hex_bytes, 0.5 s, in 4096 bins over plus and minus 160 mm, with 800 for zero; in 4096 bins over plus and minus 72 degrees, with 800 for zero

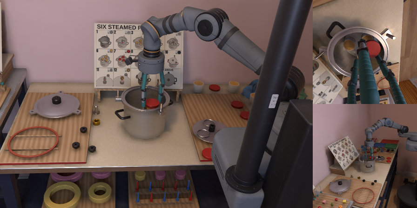R 16 706 1140, 1 100 0, 53 0 -85, 71. Base. Camera 864, 4 54 84, 100 -7 0

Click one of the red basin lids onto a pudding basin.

7F27F2A1D800800800740800800800
